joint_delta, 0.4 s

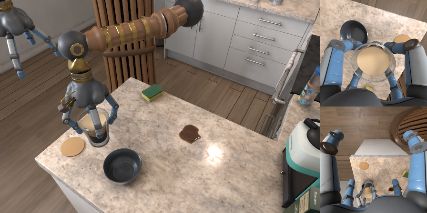R joints 85 94 -77 131 101 -97 -44, 475 -419 308, 0 0 -100, 0 100 0, 195, tips 0 -110 179, 109 0 179, 0 109 179, -109 0 179. L joints -2 85 -86 70 -108 88 -3, 756 -197 184, 20 1 -98, 26 -97 4, 83, tips 0 52 179, 53 0 179, 0 -51 179, -51 0 179. Torso joints 430. Camera 1288 -86 800, -67 15 -72, 21 98 1

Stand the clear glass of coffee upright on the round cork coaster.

R500500501500501500501500t500500500m500500500r500500500 L411504503446499504533485t500485495i476500493m499523492r523501492
